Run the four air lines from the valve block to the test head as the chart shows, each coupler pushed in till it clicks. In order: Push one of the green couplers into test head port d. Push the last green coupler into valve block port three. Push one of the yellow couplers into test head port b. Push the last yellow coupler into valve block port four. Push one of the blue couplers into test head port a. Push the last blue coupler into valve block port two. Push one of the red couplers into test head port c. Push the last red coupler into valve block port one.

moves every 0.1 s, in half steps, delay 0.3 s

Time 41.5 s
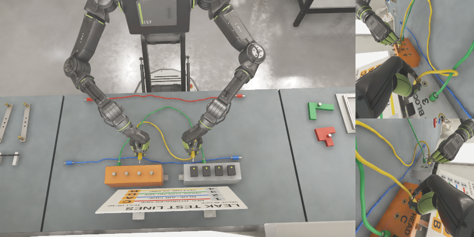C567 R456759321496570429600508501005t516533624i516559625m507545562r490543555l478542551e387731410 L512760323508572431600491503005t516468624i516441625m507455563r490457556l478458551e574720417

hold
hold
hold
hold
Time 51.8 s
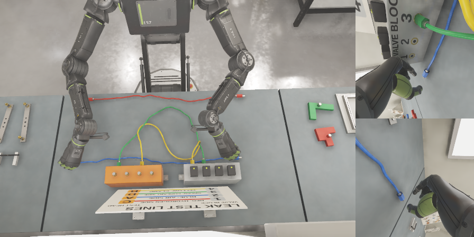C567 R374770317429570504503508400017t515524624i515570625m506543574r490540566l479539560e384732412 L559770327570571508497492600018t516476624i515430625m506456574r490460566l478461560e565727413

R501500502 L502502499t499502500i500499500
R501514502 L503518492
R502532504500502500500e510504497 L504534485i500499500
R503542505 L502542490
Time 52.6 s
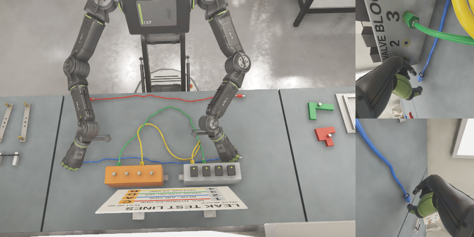C567 R375777318429570504502508400017t515524624i515570625m506543574r490540566l479539560e385733412 L560778325570571508497492600020t515478624i515429625m506456574r490460566l478461560e561729413

R500504504 Li500499500
Ri500499500
L501504502
hold
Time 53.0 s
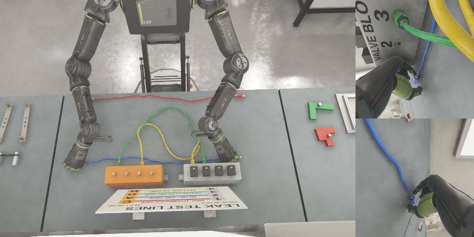C567 R375780318429570504502507400017t515524624i515570625m506543574r490540566l479539560e386735412 L560781325570571507497493600020t515478624i515429625m506456574r490460566l478461560e560731413

Rt500504500i501495500 Lt500495500i500504500
hold
Rt500504500i501494500
Rt500504500i501493500 Lt500496500i501505500
Ri501493500
Rt499503500i501492499 Lt500497500i501505500
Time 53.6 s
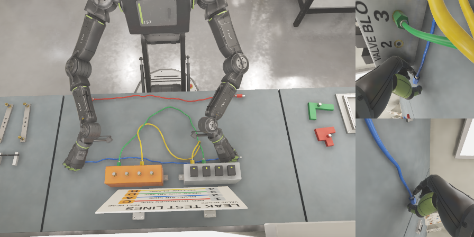C567 R375780317429570503502507400014t515527624i515569626m506543574r490540566l479539560e386735412 L560781325570571507497493600016t515474624i514431625m506456574r490460566l478461560e559731413

Rt499503500i501491499 Lt500496500i501506500
Rt499504500i501492499 Li501507500
Rt500503499i501493498 Lt500497500i501507499
Rt502514495i503484494m500500498r500501498l500501498 Lt500497500i501508499
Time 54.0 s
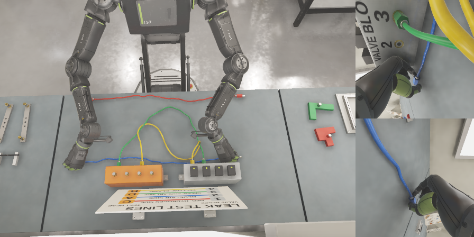C567 R375780317429570503502507400008t515531624i515564626m506543574r490540566l479539560e386735412 L560781324570571507497493600011t515471624i515432626m506456574r490460566l478461560e559731413

Rt503524491i505475489m500500497r500500497l500500497 Lt500496500i501508499
Rt503528489i505473488m500500497l501500497 Lt500496499i501508498l500500499
Rm500500497r500500497l501500497 Lt501485495i503518494m500500497r500499498l501499498
Rm500500497r500500497 Lt503475489i505527488r500500497l501500497
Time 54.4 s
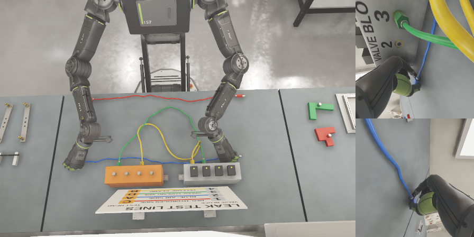C567 R375780317429570503502507400005t515532624i515561626m506544574r490540566l479539559e386735412 L560781324571571507497493600006t515468624i515436626m506456574r490460566l478461560e559731413

Rm500500497l500500498 Lt503473488i505527488m500500497l501499497
Rm500500497r500500497l500500498 Lt503473488i505528487m500500497r500500497
Lt503474489m500500497r500500497l501500498
Rt504527489m500500497r499500497l500501498 Lm500500497l500500498
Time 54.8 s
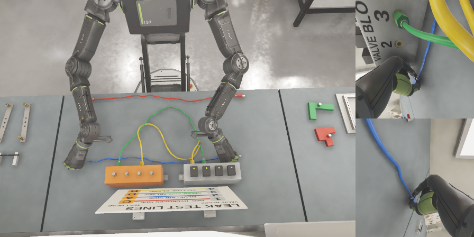C567 R375780318429570504502507400004t515533624i516559625m506544570r491540562l479539556e386735412 L560781325571571507497493600003t515466624i515439626m506456572r490459564l479461558e559731413

Lm500500497r500500497l500500498
R503500505m500500497r500501498l500501498 L499502507
R511484513 L497486512m500500497r500499497l500499498
R521462521502498499500 L494466520
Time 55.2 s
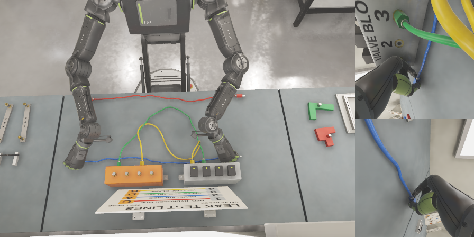C567 R375780318429570504502507400004t515533624i516560625m506544567r491540559l479539554e386735412 L560781324571570507497493600003t515465624i516439625m507456569r490460561l479461556e559731413

R535442527500486500500t502523490i504477490m500501498r499501499l500501499 L492444526500514500500t503477491i503525490m500500497r500499498l500499498
R550438534500472500500t501520492i503480492 L487438528500528500500t502480493i502521492m500500497r500499498l500499498
R559442536500466500500t501523491i504478491r499501499 L485442529501534502500t502483494i502518493m500499498
R568446531500464500500t502525489i505475489r500502499 L484448526501536502500t502479492i503521492r500499499l500499499e550478525
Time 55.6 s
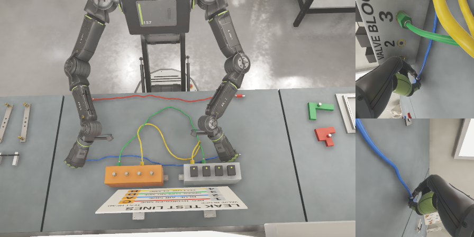C567 R377777319429570504503508400004t516533624i516559625m507544564r491541557l479541552e384735414 L560778326570571508497492600003t516465624i517439625m507456566r490459558l478460553e562730414

R577454525502464499500t502527488i505474488 L483456519502536499500t502476490i504523490r500498499e544474521
R582460523502464499500 L481462516502536499500t502474489i505525489
R590466521502464499500t502526489 L478466515501536502500t501476490i504524490
R592470520500464500500t501523491i504477490e506492490 L477468513501536502500t500484494i500516494m500500499
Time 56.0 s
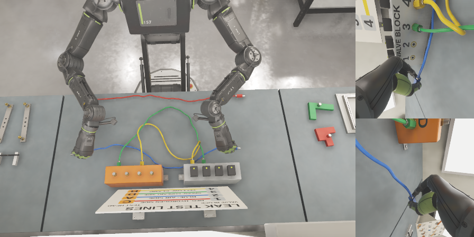C567 R387766325430570489522507403004t517533624i516559625m507545562r490541556l478542551e376734419 L557767331570571493517492598004t517466624i516440625m507455563r490458556l478459551e574727420

R595474518500464500500t500515495i503485495 L477474511500538500500t499488496i502512496
R596478514500464500500t500511496i501488496 L478478509500536500500
R598482510501462497500 L478484506501536502500
R597486509499464498500t501514496i500486495 L477486502501536502500
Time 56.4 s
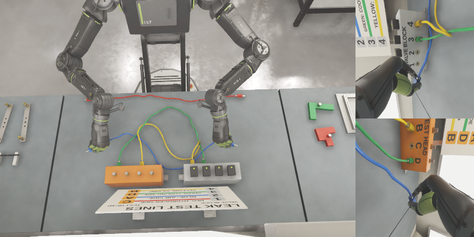C567 R406759328435570471548508412004t517534624i516559625m507545562r490543556l478542551e376733418 L552759333566571475543492590003t517466624i515440625m507455563r490457556l478458551e582722424

R597490507500464500500t502517494i502484494 L480490501500536500500
R591494505500464500500t502515495i502486495 L479494499500538500500
R585496501499464498500t502517494i503484494 L480498496501538502500t500485495i502514495m500500501
R581502499499464498500t502520493i503482493 L481500493501536502500
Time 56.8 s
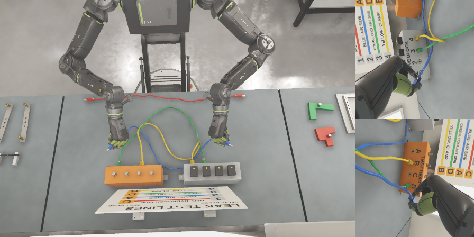C567 R430754330447570453572508431005t515532624i516560625m507545562r490543556l478542551e381733415 L546755334556571457568491573004t517466624i515439625m507455562r490457556l478458551e586720428

R575504495500464500500t503522492i504479492 L485502492500536500500t500483494i503516494
R567506492502462499500t503525490i504477490 L484506490500536500500t500480493i503519493
R559508489502462499500t504527488i503474488 L487508486501536502500t501477491i504522491
R549510487499464498500 L488510484501536502500t501475490i504524490
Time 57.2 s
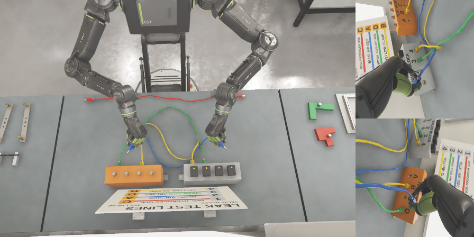C567 R450754329461570440588508452005t516533624i516559625m507545562r490543556l478542551e387733411 L542755332542571444585491551004t516466624i515440625m507455563r490457556l478458551e589717429

R537514484499464498500i505475489 L493512481500536500500t501478491i504521491
R527514483499464498500 L495512480500536500500t501480492i502520492
R515510484499470498500 L497510484498532501500t502483494i499517494m500500499
R505508487500478500500 L497508488498524501500t502488496i500512496
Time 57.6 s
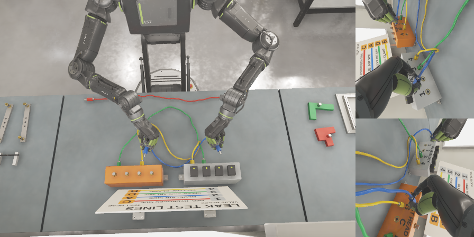C567 R464757326479571432597508478004t516533624i516559625m507545562r490543556l478542551e392731408 L538758328525572435596491527003t516466624i517440625m507455563r490457556l478458551e588715428

R498502492500488500500 L497504495500512500500t502487496
L497498499500504500500
Rt502523491i504478491
Rt501515495i502485495
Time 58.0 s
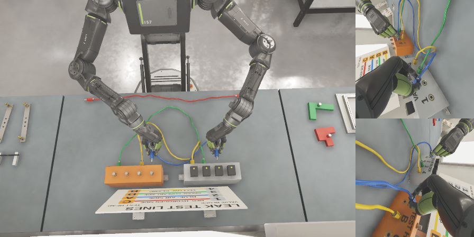C567 R468759322494570429600508500004t516534624i516559625m507545562r490543556l478542551e394728406 L538760324510572431600492505004t515466624i517439626m507455562r490457556l478458551e585717425

R499498503t501512496i502489496
hold
R500506500 L498506501502500499500
R500522500 L498522501504500498500
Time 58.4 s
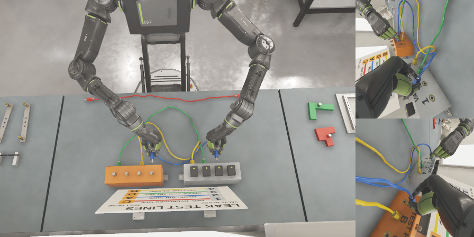C567 R468760322496570429600508502004t517533624i516559625m507545562r490543556l478542551e394728405 L537760324508572431600492503004t515466624i516440626m507455562r490457556l478458551e585717425

R499534498 L498534496506500499500e484506485
R500538496 L497536495509500500500
R500532496 L498528492509500500500
R500522496 L497522495507500501500
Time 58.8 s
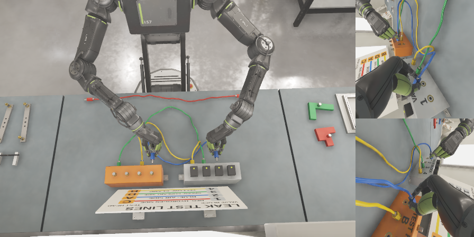C567 R468761321495570429600508502005t516533624i516560625m507545562r490543556l478542551e394729406 L538762323508572431600491503004t515466624i516440626m507455562r490457556l478458551e584718424

R498512496 L498512496504500500500
hold
hold
hold
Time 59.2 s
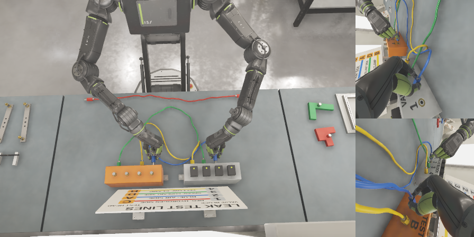C567 R469769320495571429600508502005t516533624i516560625m507545562r490543556l478542551e396732406 L538770322508577436600492502004t515466624i516440625m507455562r490457556l478458551e580720421

R498498501
L498496501
R498496501 L500494500
R498492501 L498492501
R499492498 L497494499
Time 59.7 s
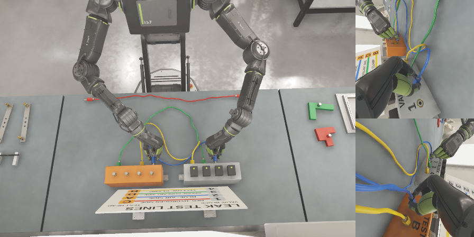C567 R469770319495570429600508502005t516533624i516560625m507545562r490543556l478542551e397732406 L537771322508577437600491502004t515466624i516440625m507455562r490457556l478458551e579720420

R498496496 L498496496
R499498494 L499496494
R500498491 L498496492
R500498491 L498498492
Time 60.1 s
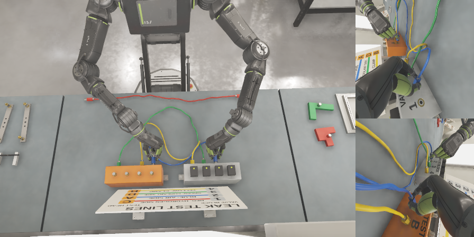C567 R469769319495570429600508502005t516533624i516560625m507545562r490543556l478542551e397732406 L538770321508577437600491502004t515466624i516440625m507455562r490457556l478458551e579720420

R498500492 L502498490
Rt500516495i502486496 L501496493
R497498495t500519493i503484494 Lt502483494i502514495m500500501
Rt500521493i503481493 Lt502480493i502517494
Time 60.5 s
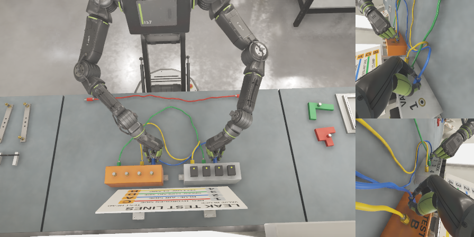C567 R469769317496571429600508502005t517533624i516559625m507545562r490543556l478542551e398731405 L538770319508577437600491502004t516466624i516440625m507455562r490457556l478458551e577720419

Rt500524491i503478491 Lt502478492i503520493
Rt501526489i503476489 Lt503476490i504522491
Rt502531486i505471486 Lt504470486i506529486
R497498493t503535482i507467482 L502496490t504465482i507535482
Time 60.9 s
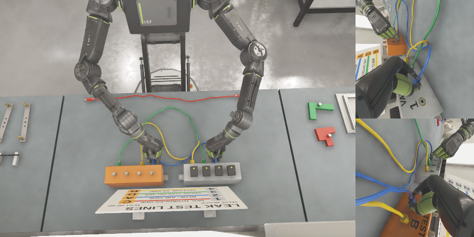C567 R469769316496571429600508502004t517533624i517559625m507545562r490543556l478542551e399731405 L538770319508578437600491502004t516466624i515440625m507455563r490457556l478458551e576720418

R497498488t503536482i506466481 L504496485t504464481i507535481
R497498484 L506496484
R495496480 L507494481i507536481
R494496478 L507496479
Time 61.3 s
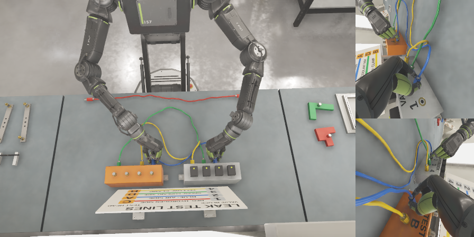C567 R469769316496571429600508502004t516534624i517559625m507545562r490543556l478542551e399731405 L538770318508578437600491502002t517465624i516440625m507455563r490457556l478458551e576720417

R493496477 L509496478
R491498476 L509498478
R490500474t502535482i507465480 L511500477
Lt502466482i507538479
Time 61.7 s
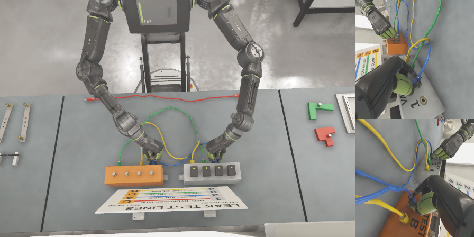C567 R469769315496571430600508502003t518534624i516559625m507545562r490543556l478542551e401730404 L538770317507578438600491501002t518464623i516439626m507455563r490457556l478458551e573720415

hold
hold
R494498492 L503496492
R498498501e489496501 L498496501
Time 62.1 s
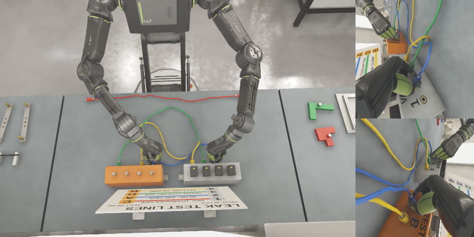C567 R469770314496571430600508503003t519534623i516559625m507545562r490543556l478542551e402730403 L538770315507578438600492501001t519463623i516439626m507455563r490457556l478458551e571720414

R501498506 L496496506
R500498509 L496496511
L497496508500498500500
hold
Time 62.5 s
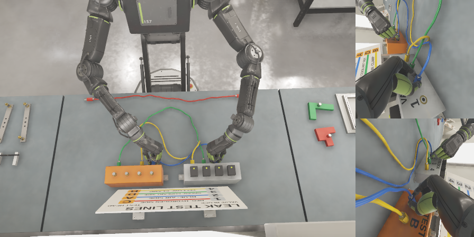C567 R469770314496571430600508502003t518534624i516559625m507545562r490543556l478542551e401730404 L538770316508578437600491501002t519464623i516439626m507455563r490457556l478458551e573720415

Lt503468484i507534482
Rt503533484i507468483 Lt503467483i507535481
Rt501522491i504478490 Lt502473488i505529486
R499498503t500508498i501492498 L499498503t501490497i502511497
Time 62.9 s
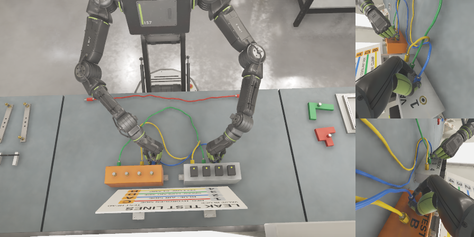C567 R469770314496570429600508502003t517534624i516559625m507545562r490543556l478542551e400730404 L538770316508578437600491502002t517464623i516439626m507455563r490457556l478458551e574720416

R500498500t500499500i500501500 L500500500t500501500i500499500
R500500500t500497500i499503500 L499500498t500503500i499497500
R499498498t500496499i499505499 Lt500504500i499495500
Rt499492500i499509500m500499505r500498504l500499504 L498496501t499510500i499492499m500502503r500502504l501502504
R497494504t498493500i499507500m500499504r500499504l500499503 L500494504t498510500i499494499m500501503l500501503
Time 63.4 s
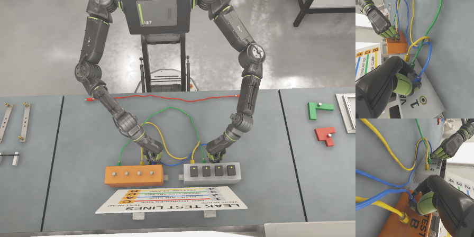C567 R469770314496570429600508502006t517532624i516559625m507545562r490543556l478542551e400730404 L538770316508578437600491502004t518465624i516438626m507455563r490457556l478458551e574720416

R498488510t498496501m500499507r500498507l501498506 L500488509t498506500i500497499m500501507r500502507l501502506
R496480515t499500500m500500503l500500503 L498478514m500501507r500500504l500501503
R492466524500504500500m500500502r500500504l500500503 L499464525500496500500i500501500m499500506r500500502l500500503
R485452534500510500500m500500502r500500502l500500502 L502452537499490498500m499500502r500500502l500500502
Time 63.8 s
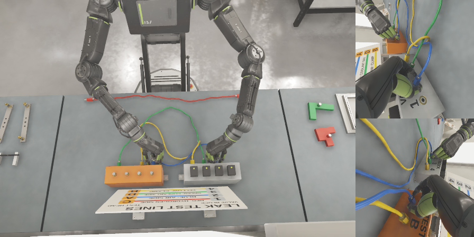C567 R469770314496571429600508502014t517526624i515566625m507544565r490542558l478541553e400729404 L538771316508578438600491502013t517472624i515432625m507456564r490458558l478459553e574720416

R473450546500522500500r500500502 L507452548499480498500m500500502e552464535
R462456556500532500500m500500502 L510456557499470498500m500500502e554464543
R451464564500538500500m500500502r500500501l500500501 L514462566497464499500r500500502l501500501e552468548
R442468568499540498500m500500502r500500501 L517468572497462499500
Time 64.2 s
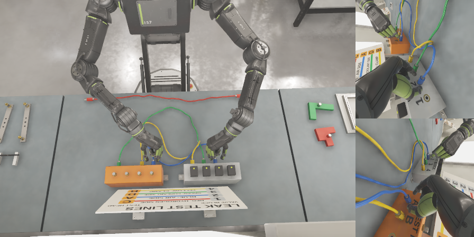C567 R467763318493571429600508498017t516524624i515569625m507544569r490541564l478540557e395728405 L538764320511577438599491506017t515476624i515431625m506457572r490459563l478460557e580717420

R433476572500538500500m500500502 L520478579500464500500m500499501
R426480573500536500500m500500502 L523480580500466500500r500501501l500501501
R425486574500536500500m499500502l501499501 L527486578499466498500
R425492574501534502500 L526490576497466499500
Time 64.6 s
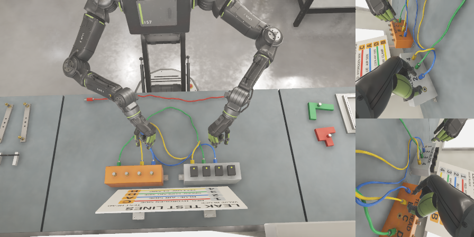C567 R457755332476570433596507473017t516525624i515569625m507543572r490541566l478540559e385731411 L543756334527576441595489530017t515476624i515431625m506457573r490459565l479460559e592710431

R422496573503532501500 L526492576497468499500
R421500571503532501500 L528498577499468498500
R419502572501534502500 L528500577499468498500
R418506570501534502500 L530504576499468498500
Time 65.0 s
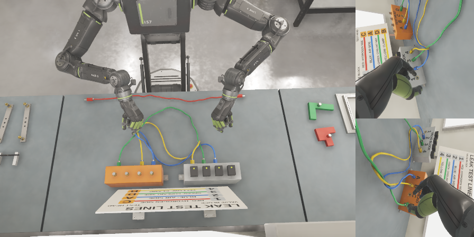C567 R441752348460570441586507449017t516525624i515569625m506543574r490540566l479539560e374733419 L549753351542575448584490553017t515476624i515431625m506456574r490460566l479461560e600708443

R417512567503534501500 L530508576499468498500
R417516562503534501500 L531512574499468498500
R416522556501536502500 L532516571499466498500
R414528548501538502500 L532522567501464497500
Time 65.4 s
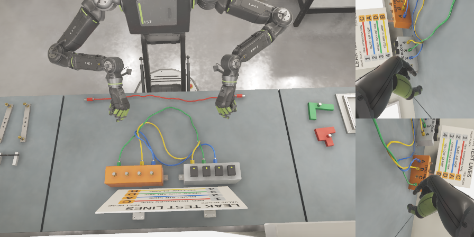C567 R424752364447570452571507430017t516525624i515569625m506543574r490540566l479539560e364732430 L556753367553574458569490571017t515476624i515431625m506456574r490460566l479461560e604707453

R421532543503538501500e469482542 L530528554501462497500
R426534540503538501500 L530532543499462498500
R434534543501540502500 L525536539499462498500
R444532549500540500500 L522536541499464498500
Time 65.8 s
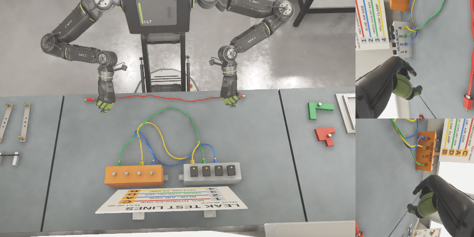C567 R406757376437570468551507414017t516525624i515569625m506543574r490540566l479539560e355730442 L563757383563573472550491586017t515476624i515431625m506456574r490460566l479461560e606706461

R455530555500538500500 L517534545498464496500e492520484
R465526557501536502500 L512530548498464496500
R478522551501530502500 L505524542499470498500
R489516537500524500500 L502518532499478498500
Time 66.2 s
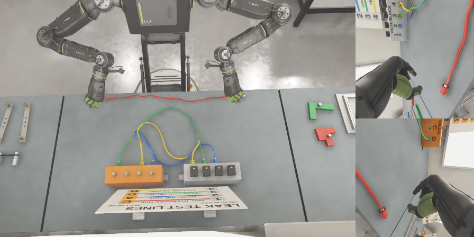C567 R392764386431571488524507403017t516525624i515569625m506543574r490540566l479539560e351728449 L569765393569572490524491597017t515476624i515431625m506456574r490460566l479461560e605710460

R496508520 L501508520499488498500
R501502506501504502500
hold
L500498500
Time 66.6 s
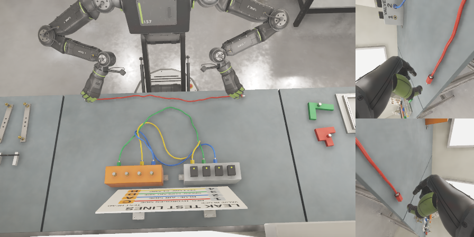C567 R386769397430571504502507400017t516525624i515569625m506543574r490540566l479539560e351730452 L571770402570571504502493600017t515476624i515431625m506456574r490460566l479461560e604714458

R500502500 L500502500500498500500
R504518503 L504518498500496500500
R506536504500498500500 L508534498502494499500
R504542503 L506542499
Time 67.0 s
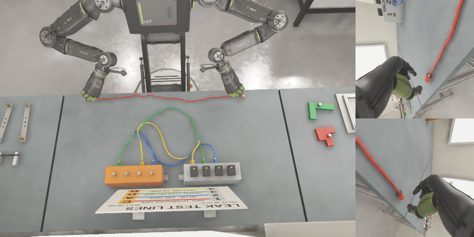C567 R387770398429570505500508400017t516525624i515569625m506543574r490540566l479539560e352731452 L571770403570571505500493600017t515476624i515431625m506456574r490460566l479461560e604715457

R501540502 L501540502
R501530502 L501530502
R501518502 L499518503
L498508501498500501500
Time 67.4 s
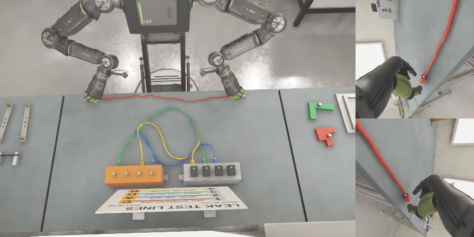C567 R387776398429570505501508400017t516525624i515569625m506543574r490540566l479539560e353734453 L572777402571570508497492600017t515476624i515431625m506456574r490460566l479461560e602717456

R499504503 L499506503
Ri500500501 Li501499501
hold
Rt499504501i500496501 Lt500496500i501503501
